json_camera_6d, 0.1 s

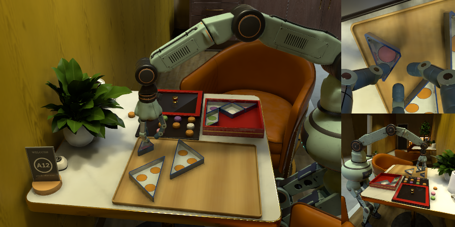R -74 81 1279, 2 86 50, 60 39 -70, 28, tips 0 -22 146, 19 11 146, -19 11 146. Base. Camera 1538, -2 -86 -50
{"arm": {"position": [-0.074, 0.081, 1.279], "rotation": [0.800, -0.319, 0.509, 0.600, 0.390, -0.699], "gripper": 0.028, "thumb": [0.000, -0.022, 0.146], "index": [0.019, 0.011, 0.146], "middle": [-0.019, 0.011, 0.146]}, "base": [0.000, 0.000, 0.000]}

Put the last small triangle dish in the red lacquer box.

{"arm": {"position": [-0.074, 0.097, 1.288], "rotation": [0.805, -0.315, 0.503, 0.593, 0.393, -0.703], "gripper": 0.028, "thumb": [0.000, -0.022, 0.146], "index": [0.019, 0.011, 0.146], "middle": [-0.019, 0.011, 0.146]}, "base": [0.000, 0.000, 0.000]}
